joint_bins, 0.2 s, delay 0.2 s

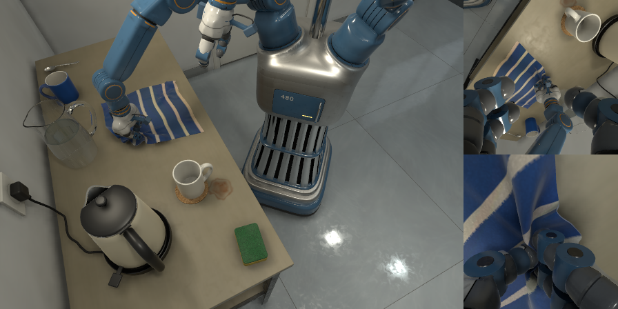R joints 22 54 -23 68 2 48 -36, 504 -489 822, 0 -1 -100, 100 2 0, 0, tips 0 -13 113, 17 1 116, -16 3 117. L joints -26 45 39 78 -43 69 -109, 422 -208 1146, 20 -24 -95, 98 3 20, 46, tips 0 35 116, 16 -34 117, -15 -33 118. Torso joints 166. Camera 951 52 1584, -51 -22 -83, -33 94 -4

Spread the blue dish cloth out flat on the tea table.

132 113 136 148 133 107 119 0 128 128 128 128 128 128 128 128 128 128 128 128 128 128 128 128 101 128 128 128 128 128 128 128 128 128 128
